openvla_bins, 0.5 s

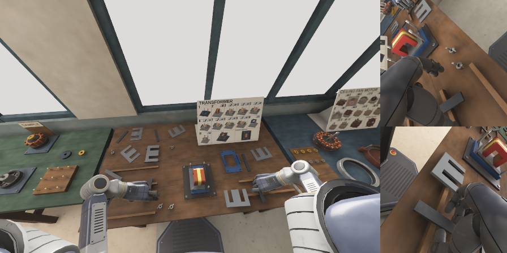R 362 339 667, 0 65 76, -100 7 -6, 17, tips 17 24 106, 17 70 108, 6 44 74, -10 40 66, -21 39 59. L -217 339 607, 0 56 83, -100 1 -1, 96, tips 15 12 123, 23 -106 124, 6 -106 125, -10 -40 66, -21 -39 60. Base. Camera 1539, 0 -65 -76

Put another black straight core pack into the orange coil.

129 129 97 125 129 129 46 128 128 128 128 128 128 128 128 128 128 128 128 128 128 128 128 128 128 128 128 128 254 128 128 128 128 128 128 128 128 128 128 128 128 128 128 128 128 128 128
